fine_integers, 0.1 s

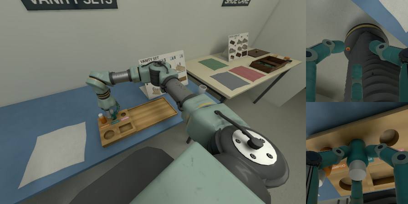R 549 -92 68, 0 0 -100, -83 -55 0, 26, tips 0 -20 146, 19 11 146, -18 10 147. L 365 302 198, 0 0 -100, 83 -55 0, 43, tips 0 30 147, 25 -15 147, -26 -15 147. Base. Camera 91 -48 560, 56 -44 -70, -61 -79 0
54924,-9150,6778,-27676,14857,24,2573,0,-2031,14625,1905,1111,14585,-1765,990,14651,36518,30163,19807,-27634,-14860,10,4319,0,2997,14675,2547,-1465,14657,-2554,-1464,14656,0,0,0

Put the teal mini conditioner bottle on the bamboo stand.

54965,-9166,6303,-27672,14860,15,1102,0,-505,13919,195,-46,13596,41,-284,13553,36525,30153,19807,-27623,-14854,-5,4376,0,2992,14677,2633,-1535,14704,-2627,-1536,14704,-3,0,-1
